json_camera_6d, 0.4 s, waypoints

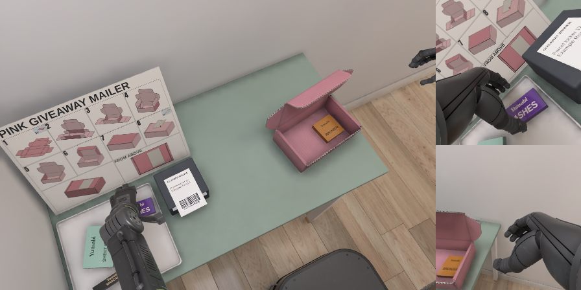R 533 -192 893, -60 45 66, -32 -89 32, 43, tips 13 11 105, 18 66 106, 3 67 106, -10 67 102, -23 68 92. L -220 163 907, 1 41 91, 33 86 -39, 65, tips 12 -1 105, 17 -78 106, 3 -78 106, -11 -78 102, -23 -79 90. Base. Camera 1738, 0 -41 -91
{"right": {"position": [0.533, -0.192, 0.893], "rotation": [-0.733, 0.022, -0.679, -0.319, -0.894, 0.315], "gripper": 0.043, "thumb": [0.013, 0.011, 0.105], "index": [0.018, 0.066, 0.106], "middle": [0.003, 0.067, 0.106], "ring": [-0.010, 0.067, 0.102], "little": [-0.023, 0.068, 0.092]}, "left": {"position": [-0.220, 0.163, 0.907], "rotation": [0.943, -0.305, 0.132, 0.332, 0.858, -0.392], "gripper": 0.065, "thumb": [0.012, -0.001, 0.105], "index": [0.017, -0.078, 0.106], "middle": [0.003, -0.078, 0.106], "ring": [-0.011, -0.078, 0.102], "little": [-0.023, -0.079, 0.090]}, "base": [0.000, 0.000, 0.000]}

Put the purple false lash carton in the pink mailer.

{"right": {"position": [0.533, -0.192, 0.893], "rotation": [-0.733, 0.022, -0.680, -0.319, -0.894, 0.315], "gripper": 0.043, "thumb": [0.013, 0.011, 0.105], "index": [0.018, 0.066, 0.106], "middle": [0.003, 0.067, 0.105], "ring": [-0.010, 0.067, 0.102], "little": [-0.023, 0.068, 0.092]}, "left": {"position": [-0.219, 0.182, 0.953], "rotation": [0.943, -0.305, 0.132, 0.332, 0.858, -0.392], "gripper": 0.065, "thumb": [0.012, 0.000, 0.104], "index": [0.017, -0.078, 0.106], "middle": [0.003, -0.078, 0.106], "ring": [-0.011, -0.079, 0.102], "little": [-0.023, -0.079, 0.090]}, "base": [0.000, 0.000, 0.000]}
